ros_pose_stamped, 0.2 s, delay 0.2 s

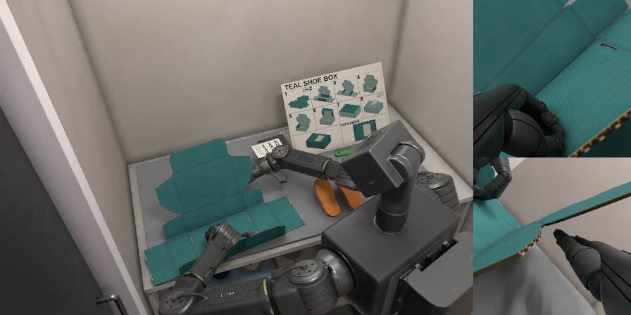R 670 13 40, 23 52 -82, 18 81 56, 23, tips 47 87 63, 22 120 81, 4 126 89, -15 122 82, -33 103 72. L 513 193 26, 6 -1 -100, -98 20 -6, 0, tips 13 -36 102, 18 -45 104, 4 -46 104, -10 -48 103, -23 -50 92. Base. Camera -301 579 1203, 64 -38 -67, -57 -81 -9
right_pose: {position: {x: 0.6697, y: 0.0133, z: 0.0395}, orientation: {x: 0.120, y: 0.947, z: 0.285, w: 0.088}}
right_gripper: {position: 0.0233}
right_thumb: {thumb_x: 0.0466, thumb_y: 0.0872, thumb_z: 0.0628}
right_index: {index_x: 0.0222, index_y: 0.1204, index_z: 0.0814}
right_middle: {middle_x: 0.0036, middle_y: 0.1259, middle_z: 0.0895}
right_ring: {ring_x: -0.0148, ring_y: 0.1218, ring_z: 0.0822}
right_little: {little_x: -0.0334, little_y: 0.1030, little_z: 0.0717}
left_pose: {position: {x: 0.5129, y: 0.1929, z: 0.0257}, orientation: {x: -0.633, y: 0.774, z: -0.023, w: 0.020}}
left_gripper: {position: 0.0000}
left_thumb: {thumb_x: 0.0126, thumb_y: -0.0365, thumb_z: 0.1025}
left_index: {index_x: 0.0176, index_y: -0.0452, index_z: 0.1042}
left_middle: {middle_x: 0.0035, middle_y: -0.0463, middle_z: 0.1041}
left_ring: {ring_x: -0.0105, ring_y: -0.0482, ring_z: 0.1025}
left_little: {little_x: -0.0227, little_y: -0.0505, little_z: 0.0916}
base: {forward: 0.0000, left: 0.0000, turn_left: 0.000}

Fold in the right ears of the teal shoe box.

right_pose: {position: {x: 0.6717, y: 0.0096, z: 0.0366}, orientation: {x: 0.118, y: 0.949, z: 0.280, w: 0.083}}
right_gripper: {position: 0.0230}
right_thumb: {thumb_x: 0.0465, thumb_y: 0.0873, thumb_z: 0.0628}
right_index: {index_x: 0.0222, index_y: 0.1208, index_z: 0.0809}
right_middle: {middle_x: 0.0036, middle_y: 0.1289, middle_z: 0.0854}
right_little: {little_x: -0.0334, little_y: 0.1030, little_z: 0.0709}
left_pose: {position: {x: 0.5131, y: 0.1933, z: 0.0210}, orientation: {x: -0.633, y: 0.774, z: -0.021, w: 0.019}}
left_gripper: {position: 0.0005}
left_thumb: {thumb_x: 0.0134, thumb_y: -0.0345, thumb_z: 0.1034}
left_index: {index_x: 0.0175, index_y: -0.0455, index_z: 0.1044}
left_middle: {middle_x: 0.0035, middle_y: -0.0464, middle_z: 0.1042}
left_ring: {ring_x: -0.0105, ring_y: -0.0482, ring_z: 0.1026}
left_little: {little_x: -0.0228, little_y: -0.0504, little_z: 0.0916}
